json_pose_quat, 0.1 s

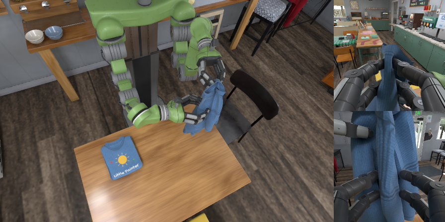R 607 11 563, 21 97 -9, 98 -21 2, 31, tips 18 -23 147, 18 23 147, -18 23 147, -18 -24 147. L 580 50 662, 93 -29 -21, -29 -96 0, 0, tips 19 8 148, 18 -8 148, -18 -8 148, -18 8 148. Base. Camera 881 -328 1205, -43 27 -86, 43 90 6
{"right": {"position": [0.607, 0.011, 0.563], "rotation": [0.416, -0.571, -0.470, -0.529], "gripper": 0.031, "thumb": [0.018, -0.023, 0.147], "index": [0.018, 0.023, 0.147], "middle": [-0.018, 0.023, 0.147], "ring": [-0.018, -0.024, 0.147]}, "left": {"position": [0.580, 0.050, 0.662], "rotation": [0.094, 0.770, -0.114, 0.620], "gripper": 0.000, "thumb": [0.019, 0.008, 0.148], "index": [0.018, -0.008, 0.148], "middle": [-0.018, -0.008, 0.148], "ring": [-0.018, 0.008, 0.148]}, "base": [0.000, 0.000, 0.000]}

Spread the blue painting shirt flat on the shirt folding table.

{"right": {"gripper": 0.022, "thumb": [0.018, -0.018, 0.147], "index": [0.018, 0.018, 0.147], "middle": [-0.018, 0.018, 0.147], "ring": [-0.018, -0.019, 0.147]}, "left": {"thumb": [0.018, -0.023, 0.129], "index": [0.018, 0.033, 0.119], "middle": [-0.018, 0.033, 0.119], "ring": [-0.018, -0.034, 0.119]}}
